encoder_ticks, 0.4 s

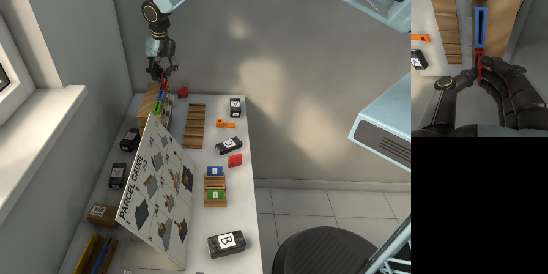R joints -25 62 -10 63 2 47 -27, 920 273 264, 17 -7 -98, 69 72 7, 0, tips 0 -12 175, 30 9 178, 0 10 178, -30 10 178. Torso joints 732. Base. Camera 17 814 840, 57 -48 -67, -65 -76 0
1766,2759,1935,2766,2072,2579,1744,0,0,-12,175,30,9,178,0,10,178,-30,10,178,732,0,0,2048

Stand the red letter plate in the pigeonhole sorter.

1768,2765,1936,2763,2072,2577,1744,0,0,9,164,30,-2,172,0,-2,172,-30,-3,172,732,0,0,2048
